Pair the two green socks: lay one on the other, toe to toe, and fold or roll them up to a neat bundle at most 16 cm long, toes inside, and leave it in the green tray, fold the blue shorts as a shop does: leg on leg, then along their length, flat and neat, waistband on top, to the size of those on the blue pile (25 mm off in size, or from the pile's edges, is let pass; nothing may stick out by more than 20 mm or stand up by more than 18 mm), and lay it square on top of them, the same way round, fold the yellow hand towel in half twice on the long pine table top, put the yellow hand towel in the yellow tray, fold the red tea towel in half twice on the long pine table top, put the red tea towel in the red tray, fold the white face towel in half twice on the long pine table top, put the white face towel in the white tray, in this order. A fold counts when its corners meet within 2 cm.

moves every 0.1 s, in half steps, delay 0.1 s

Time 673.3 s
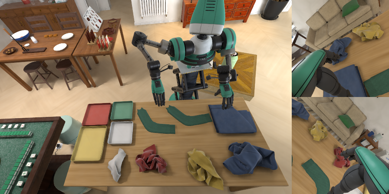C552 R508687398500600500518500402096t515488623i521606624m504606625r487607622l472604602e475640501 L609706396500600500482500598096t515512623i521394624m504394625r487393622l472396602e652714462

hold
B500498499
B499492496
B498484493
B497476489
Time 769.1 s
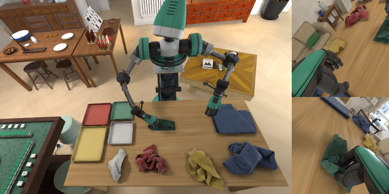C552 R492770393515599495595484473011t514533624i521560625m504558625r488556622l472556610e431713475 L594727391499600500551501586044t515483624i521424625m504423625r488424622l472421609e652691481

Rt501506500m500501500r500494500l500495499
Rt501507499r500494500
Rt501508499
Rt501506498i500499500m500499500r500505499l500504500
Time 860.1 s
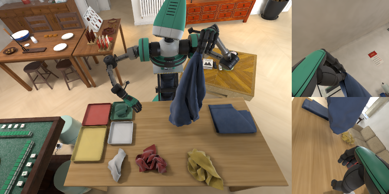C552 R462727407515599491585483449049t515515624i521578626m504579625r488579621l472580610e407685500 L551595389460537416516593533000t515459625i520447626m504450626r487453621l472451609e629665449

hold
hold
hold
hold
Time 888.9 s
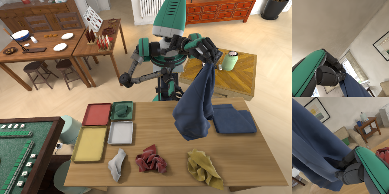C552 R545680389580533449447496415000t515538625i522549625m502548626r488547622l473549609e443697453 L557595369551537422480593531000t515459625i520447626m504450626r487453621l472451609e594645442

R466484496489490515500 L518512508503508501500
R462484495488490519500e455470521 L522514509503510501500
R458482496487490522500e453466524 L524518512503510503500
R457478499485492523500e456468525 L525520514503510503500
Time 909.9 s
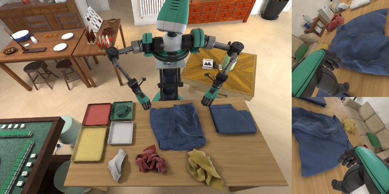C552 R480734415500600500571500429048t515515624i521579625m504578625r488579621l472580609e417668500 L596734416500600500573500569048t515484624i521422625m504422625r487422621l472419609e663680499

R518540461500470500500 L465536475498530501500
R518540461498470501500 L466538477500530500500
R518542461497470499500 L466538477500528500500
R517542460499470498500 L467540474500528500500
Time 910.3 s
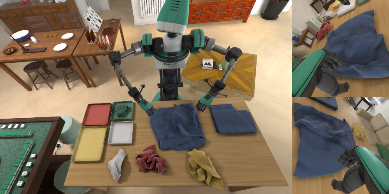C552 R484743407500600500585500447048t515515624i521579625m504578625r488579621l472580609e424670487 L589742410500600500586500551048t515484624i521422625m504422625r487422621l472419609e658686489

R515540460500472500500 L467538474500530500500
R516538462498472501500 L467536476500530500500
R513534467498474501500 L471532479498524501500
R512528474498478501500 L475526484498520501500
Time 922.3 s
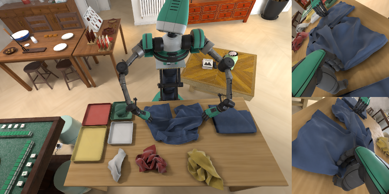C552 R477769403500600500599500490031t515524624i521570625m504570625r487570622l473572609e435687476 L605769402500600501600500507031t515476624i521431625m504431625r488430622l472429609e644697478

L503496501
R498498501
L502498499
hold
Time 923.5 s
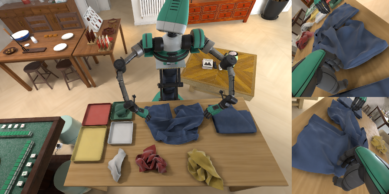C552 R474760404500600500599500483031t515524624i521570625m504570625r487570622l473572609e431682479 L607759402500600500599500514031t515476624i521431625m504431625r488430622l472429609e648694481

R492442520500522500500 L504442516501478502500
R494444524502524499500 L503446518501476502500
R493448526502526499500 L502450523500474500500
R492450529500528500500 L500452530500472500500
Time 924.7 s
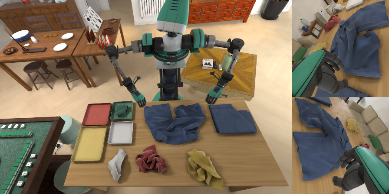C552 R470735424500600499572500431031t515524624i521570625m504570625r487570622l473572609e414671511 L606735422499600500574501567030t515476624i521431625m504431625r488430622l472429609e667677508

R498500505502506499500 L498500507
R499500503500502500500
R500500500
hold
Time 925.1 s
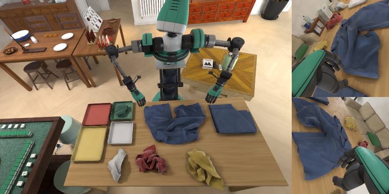C552 R469735425500600500570500428031t515524624i521570625m504570625r487570622l473572609e413671514 L606734423500600499572501570030t515476624i521431625m504431625r488430622l472429609e667676510

hold
hold
R501500502t500494500i500506500m500506500r500506500l500506500 L488498502t500506500i500494500m500494500r500494500l501494500
R501500504t500492500i500508500m500508500r500508500l500507500 L475500507500498500500t500508500i500492500m500492500r500492500l501492500
R502500506t500493500l500507500 L453500511500494500500
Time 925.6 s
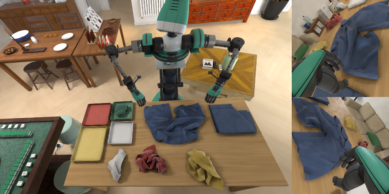C552 R470735425500600500570500428036t515522624i521572626m504572625r487572622l473575609e413671514 L604734423499600499572501570035t515478624i521428625m504428625r488428622l472426609e667676510

R503502507 L432502517502492499500l500496500
R505506509500502500500 L412506522500490500500e489516466
R507512512 L401512526500490500500
R507516514500502500500 L396514526500490500500
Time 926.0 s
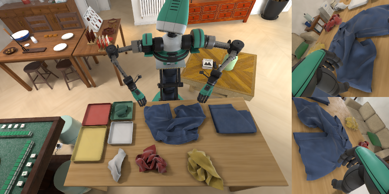C552 R471736427500600500569500428046t515517624i521578625m504578625r487578622l473580609e413671515 L589736427500600500567500574046t515484624i521423625m504423625r488423622l473420609e666678505

R507518512500502500500 L398520525500488500500
R509522514500502500500 L402524524500488500500
R509526514 L406524522500488500500
R507528514500502500500 L410524521498488501500
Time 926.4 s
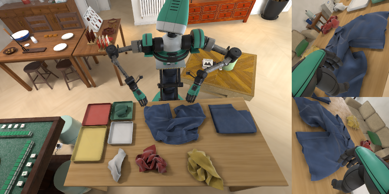C552 R472740430500600499568500427046t515516624i521578625m504578625r487578622l473580609e413672516 L568740432500600500561500579046t515484624i521423625m504423625r488423622l473420609e659687493

R507528512500502500500 L414528521498490501500
R507530512500504500500 L418530520500490500500e441542451
R509530512 L421532517500490500500e436542455
R507534514500502500500 L423534516498490501500e434544461
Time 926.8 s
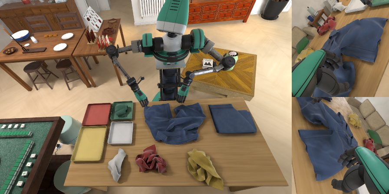C552 R474746432500600500566500425046t515516624i521578625m504578625r487578622l473580609e413672516 L550746437500600500554500584046t515484624i521423625m504423625r488423622l473420609e647697481

R508538516500504500500 L423540518500488500500
R508544516500504500500 L425544515500488500500
R509552518500504500500 L428550514500490500500
R507554514500504500500e504504482 L443554513500492500500
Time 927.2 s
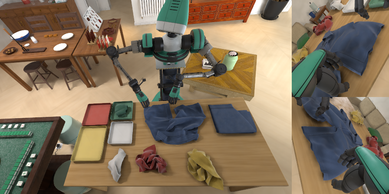C552 R476755435500600500565500424046t515516624i521578625m504578625r487578622l473580609e413674516 L533755440500600500547500588046t515484624i521423625m504423625r488422622l473420609e632707474

R505552509 L460552506498494501500
R503546503 L478548504
R501544504 L493544503
R498534501 L498534501
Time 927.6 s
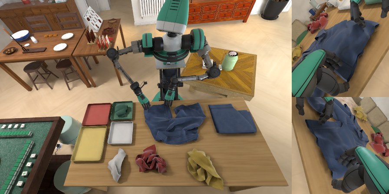C552 R477766437500600500564500423046t515516624i521578625m504578625r487578622l473580609e414675512 L526766442500600500544500590046t515484624i521423625m504423625r488422622l473420609e622714474

R500526500 L498526501
R500518500 L500518500
R501510502 L500510500
R500504500 L501504502
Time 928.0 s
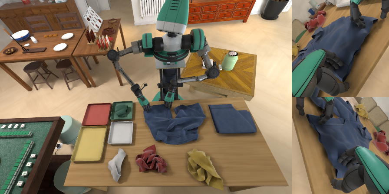C552 R477771437500600500564500423046t515516624i521578625m504578625r487578622l473580609e415677509 L525771441500600500544500590046t515484624i521423625m504423625r488422622l473420609e621716476

L501502502
Le502496493
hold
Rm500500501
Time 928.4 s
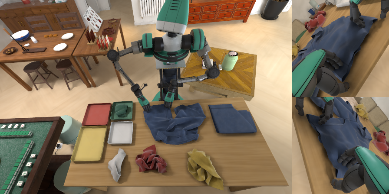C552 R477772437500600499564499423046t515516624i521577625m504577625r487578622l473580609e415677509 L525772442500600499544501590046t515484624i521422625m504423625r488422622l473420609e621716475

Rt500504500i500497500m500498501r500497500l500496500 Lt500496500i500503500m500503500r500503500l500503500
Rt500506500i500495500m500496500r500495500l500494500 Lt500494500i500505500m500505500r500505500l500505500
Rm500495500r500495500l500494500 Li500505500r500506500
Rt500504500i500495500m500495500r500495500l500494500 Lt500495500i500505500m500505500r500506500l500505500
Rt500504500i500495500m500495500r500495500l500494500 Lt500496500i500505500m500505500r500506500l500505500
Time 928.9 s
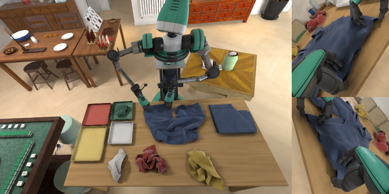C552 R477771437500600499564499423038t515521624i521574625m504574625r487573622l472575609e415677509 L525772442500600499544501590038t515479624i521426625m504427625r488427622l473424609e622716475

Rt500504500i500495500m500495500r500495500l500495500 Lt500496500i500505500m500505500r500506500l500505500
Rt500504500i500495500m500495500r500495500l500495500 L500502500t500496500i500505500m500505500r500506499l500505500
R500502500t500504500i500495500m500495500r500495500l500495500 L499502498t500496500i500506500m500505500r500506499l500505500
R502502499t500504500i500495500m500495500r500495500l500495500 L499502496t500496500i500506500m500505500r500506500l500505500
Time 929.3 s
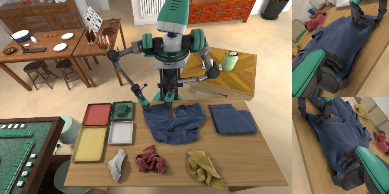C552 R477771437500600499564499423029t515525624i521569625m504569625r487568622l472568609e415677509 L525772442500600499544501590028t515475624i521431626m504432625r488433622l472430609e621716475

R502502499t500505500i500494500m500495500r500495500l500495500 Lt500496500i500506500m500505500l500505500
R502502499t500505500i500494500m500495500r500495500l500495500 L499502496t499495500i500506500m500505500r500505500l500505500
R501502497t500505500i500494500m500495500r500495500l500496500 Lt499495500i500506500m500505500r500506499l500505500
R501504497t500505500i500494500m500495500r500495500l500495500 L499502496t499495500i500507500m500505500r500506499l500505500
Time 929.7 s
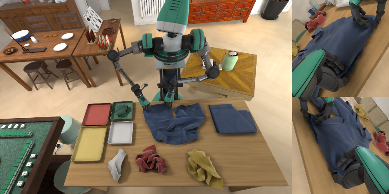C552 R477771437500600499564499423018t515530625i521563626m504563625r487562622l472562609e415677508 L525771441499600499544501590018t516470625i521437626m504438625r488438622l472436609e621716475

R501504497t500505500i500493500m500495500r500494500l500495500 Lt500495500i500507500m500505500r500505500l500505500
R499504498t500505500i500493500m500495500r500494500l500495500e502496493 L500502496t500495500i500508499m500505500r500505500l500505500
R499504498t500506500i500493500m500495500r500494500l500495500e502494493 L499504496t500495500i500508499m500505500r500505500l500505500
Rt500506500i500492499m500495500r500494500l501495500 L499504496t500494500i500508499m500505500r500506500l500505500
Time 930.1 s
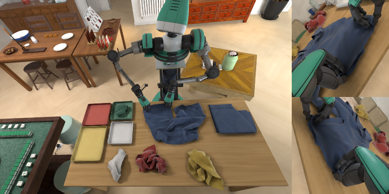C552 R478771436500600499564499423007t515535625i521557626m504557626r487555622l472556609e415677507 L525771440499600499544501590006t515465625i521444626m504444625r488444622l472442609e621716474

R498504501t500506500i499491498m500494500r500494500l501495500 Lt500494500i500507499m500505500r500505500l500506500
Rt500507500m500494500l501496500 Lt500492499i500507498m500506499r500506500l501506500
Rt500508499i499495498m500494499l500497500 Lt500495499i499504499m500504500
R498504501t501511496i499492497m500497498 Lt501481493i498510496m501505497
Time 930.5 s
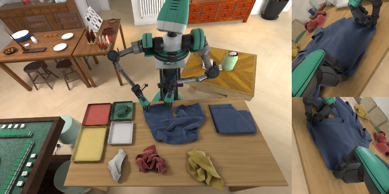C552 R478771436500600499564499423000t515538626i521553626m504552626r487548622l473550609e415677506 L524771440500600499544501590000t515463626i522448626m504448626r488450623l472449610e620715474

Rt503525490i498484494m501491496 Lt503468486i497517493m501508495r500502499
Rt505538482i497477490m501488494 Lt505459479i497522489m501511493
Rt506541480i498476489m501487494 Lm501511494
hold
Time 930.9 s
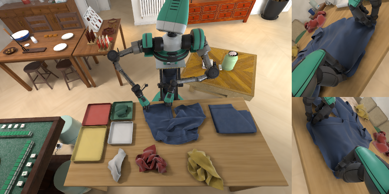C552 R478771436500600499564499423000t513541625i520551626m504551626r487547622l472549609e415677506 L524771440500600499544501590000t516463626i523450626m503449625r487452622l473451609e620715474

hold
Li496523489
hold
L499502498
R496502501 L500500500
R495498504 L501498502
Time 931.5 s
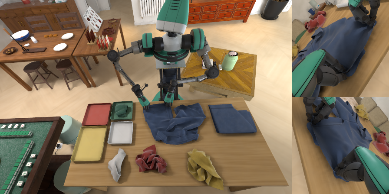C552 R478771436500600499564499423000t512543625i521547624m501551626r487547622l472549609e415677506 L524771440500600500544501590000t516461626i522448626m505450625r487453622l473451609e620715474

R493494509 L502494506
R492490514500502500500 L503488509
R491484516 L504484511
R491484516 L502484512
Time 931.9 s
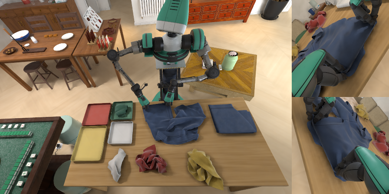C552 R477770437500600500563500423000t512544625i521547625m501552627r487547622l472549609e415676509 L525770441500600500544500590000t516461626i522448626m505450625r487453622l473451609e621715474

R490486514 L502486512
R493490509 L503490509
R494492507 L504494505
hold
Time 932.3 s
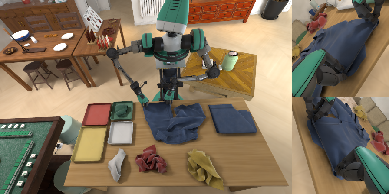C552 R476767440500600499563499422000t512544625i521547625m501552627r487547622l472549609e414675514 L525767443499600499544501590000t516461625i522448626m505450625r487453622l473451609e622715475

L503498501
R496500500
hold
hold
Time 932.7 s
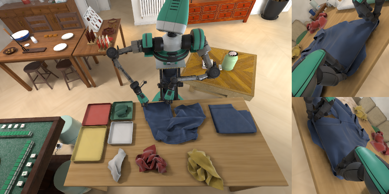C552 R476767441500600500563499422000t512544625i521548625m501552627r487547622l472549609e413675514 L525767444499600499544501590000t516461625i522448626m505450625r487453622l473451609e622715475

R495500504 L503502503
R495500508 L507502506
R494502517 L509502512
R493502526 L509500518
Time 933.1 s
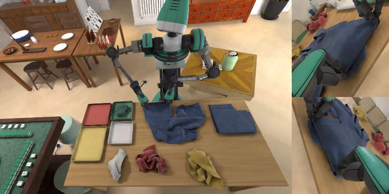C552 R475767442501600499563499422000t512545624i521548625m501552627r487547622l472549609e413675515 L525767444499600499544501590000t516461625i522447626m505450625r487453622l473451609e622715475

R489504534 L512502526
R489504538 L514504531
R488506541 L514506533
R487510539 L513508536
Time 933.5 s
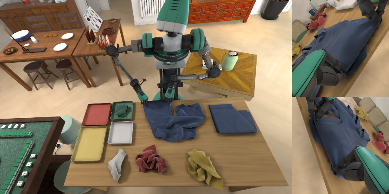C552 R475767449501600499563499422000t512546624i521549625m501552627r487547622l472549609e412674521 L527767450499600499544501590000t516460625i522447627m505450625r487453622l473451609e624716477

R489512534 L512510532
R489510528 L510512528e508504505
R490508519 L511510519
R489508511 L511508511
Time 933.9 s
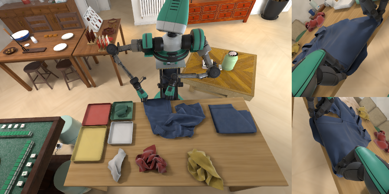C552 R474769456501600499563499422000t513548624i522552626m501552627r487547622l472549609e412673526 L527769457499600499544501590000t517460625i522446627m505450625r487453622l473451609e625718479

L510506505
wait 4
Rt505530484i497476489l500501500 Lt503464481i497524489m500509496l499499500
R492502501t504515492i499490496m503497496r499508501l498507501 L508502499t501478489i498513494m500500498r499492501l499494501
Rt502488500i500507499m502512499r499521502l498518502 Lt499503498i499493500m500487500r499478502l497481501
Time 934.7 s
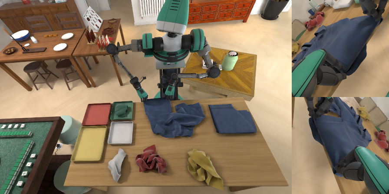C552 R474769457501600500563499422000t514549623i522553626m501551627r487547622l472549609e412673527 L528769458499600500544501590000t517460625i522446627m504450625r487453622l473451609e625718479

Rt501476501i500517500m502520499r500522500l500524500 Lt498521500i499482499m500481501r500478500l500475500
Rt500468502i498518498m502516499r500519499 Lt498525500i499481498m500477500l501481499
Rt499472501i498516498m501514500r501510498 Lt498524500i500483498m500484500r501492498l501490499
Rt499487500i499507499r501506499l501506499 Lt500509500i500494499m500492500r500494499l501495499
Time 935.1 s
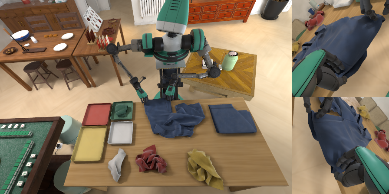C552 R473769457500600500563500422023t516530624i522568626m503568626r487569622l472571610e412673528 L529769458500600500544500590027t515473625i521431626m504433626r487431622l471428610e626718479

Rt499497500m500504500 Lt500501500m500499500r500495500
Rt500502500i500499500m500501500
Ri500499500 Lm500501500
hold
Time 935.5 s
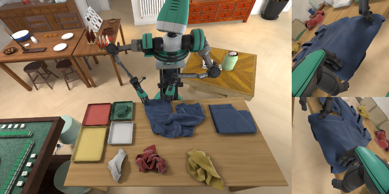C552 R473769457500600500563500422042t515518624i521575625m504575625r488575621l472577609e412673528 L529769458500600500544501590042t515482624i521425625m504425625r487425622l472424609e626718479

hold
L499498503
R501498502
R503498503
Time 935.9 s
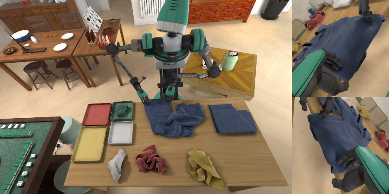C552 R473769457500600500563500422041t515519624i521575625m504575625r488575621l472577609e412673528 L529769458500600500544501590041t515481624i521425625m504425625r487425622l472423609e626718479

L498500501
hold
L498498501
hold
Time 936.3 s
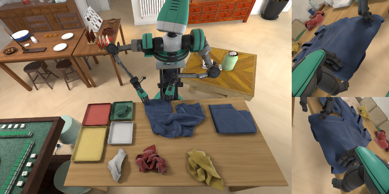C552 R474769457500600500563500422041t515519624i521575625m504575626r488575621l472577609e412673528 L528769458500600500544501590041t515481624i521425625m504426625r487425622l472423609e625718479

hold
hold
R501490502 L501490502
R500478504 L503478501500502500500
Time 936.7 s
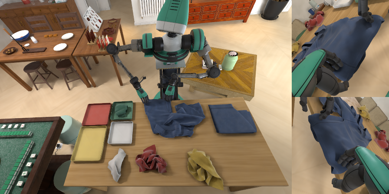C552 R474769457500600500563500422041t515519624i521575625m504575626r488575621l472577609e412673528 L528769458500600500544500590041t515481624i521425625m504426625r487425622l472423609e625718479

R500458506 L504460500500504500500
R502444506e503494542 L510446503500506500500
R505444502e503498537 L518444502500508500500e521472488
R514450497 L527448498500510500500
